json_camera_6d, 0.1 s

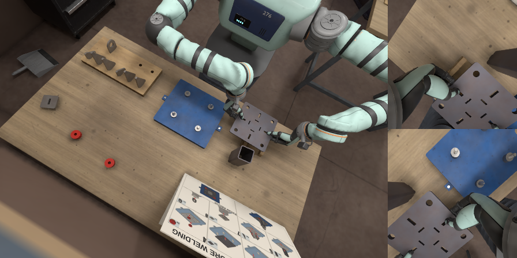R 177 -44 675, 65 59 49, -59 -3 81, 1, tips 12 33 103, 16 46 105, 4 47 105. L 288 21 669, -78 -23 59, -40 -54 -74, 2, tips 12 -35 103, 18 -49 105, 2 -49 105. Base. Camera 690, 12 -30 -95
{"right": {"position": [0.177, -0.044, 0.675], "rotation": [-0.489, 0.810, -0.324, -0.585, -0.030, 0.810], "gripper": 0.001, "thumb": [0.012, 0.033, 0.103], "index": [0.016, 0.046, 0.105], "middle": [0.004, 0.047, 0.105]}, "left": {"position": [0.288, 0.021, 0.669], "rotation": [-0.487, 0.811, -0.324, -0.402, -0.538, -0.741], "gripper": 0.002, "thumb": [0.012, -0.035, 0.103], "index": [0.018, -0.049, 0.105], "middle": [0.002, -0.049, 0.105]}, "base": [0.000, 0.000, 0.000]}

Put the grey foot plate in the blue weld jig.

{"right": {"position": [0.152, -0.059, 0.676], "rotation": [-0.487, 0.812, -0.322, -0.589, -0.034, 0.808], "gripper": 0.000, "thumb": [0.017, 0.054, 0.094], "index": [0.017, 0.029, 0.097], "middle": [0.004, 0.038, 0.100]}, "left": {"position": [0.264, 0.008, 0.669], "rotation": [-0.486, 0.811, -0.324, -0.406, -0.538, -0.739], "gripper": 0.000, "thumb": [0.016, -0.056, 0.093], "index": [0.017, -0.033, 0.098], "middle": [0.004, -0.038, 0.100]}, "base": [0.000, 0.000, 0.000]}
